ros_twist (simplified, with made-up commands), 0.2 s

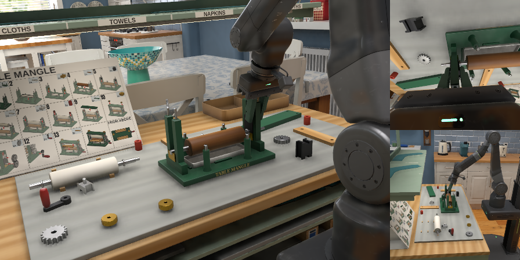R 497 -89 901, 32 -1 -95, 1 100 0, 22. Base. Camera -240 480 1184, 84 -44 -32, -49 -87 -7

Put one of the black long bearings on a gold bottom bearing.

twist: {linear: {x: 0.000, y: 0.000, z: 0.000}, angular: {x: 0.00, y: 0.00, z: 0.00}}
gripper: {position: 0.038}
cmd_vel: {linear: {x: 0.000, y: 0.000}, angular: {z: 0.00}}
